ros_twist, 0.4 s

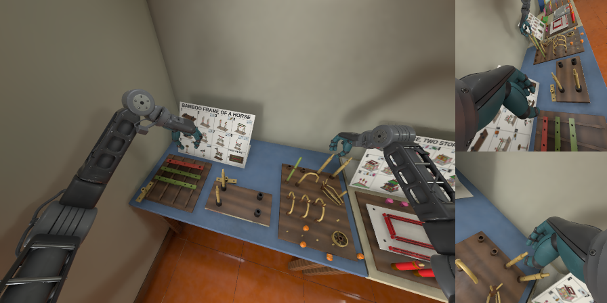R 719 -437 196, -1 0 -100, 100 9 -1, 26, tips 15 26 125, 24 67 126, 6 67 125, -10 40 66. L 621 193 281, -1 0 -100, -35 94 0, 36, tips 15 -21 124, 24 -72 125, 6 -72 125, -10 -40 66. Base. Camera 237 7 716, 64 6 -76, 9 -100 0

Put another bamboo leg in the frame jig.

right_twist: {linear: {x: -0.002, y: -0.001, z: -0.060}, angular: {x: 0.00, y: 0.00, z: 0.00}}
right_gripper: {position: 0.026}
right_thumb: {thumb_x: 0.000, thumb_y: 0.000, thumb_z: 0.000}
right_index: {index_x: 0.000, index_y: 0.000, index_z: 0.000}
right_middle: {middle_x: 0.000, middle_y: 0.000, middle_z: 0.000}
right_ring: {ring_x: 0.000, ring_y: 0.000, ring_z: 0.000}
left_twist: {linear: {x: 0.000, y: 0.000, z: 0.000}, angular: {x: 0.00, y: 0.00, z: 0.00}}
left_gripper: {position: 0.036}
left_thumb: {thumb_x: 0.000, thumb_y: 0.000, thumb_z: 0.000}
left_index: {index_x: 0.000, index_y: 0.000, index_z: 0.000}
left_middle: {middle_x: 0.000, middle_y: 0.000, middle_z: 0.000}
left_ring: {ring_x: 0.000, ring_y: 0.000, ring_z: 0.000}
cmd_vel: {linear: {x: 0.000, y: 0.000}, angular: {z: 0.000}}
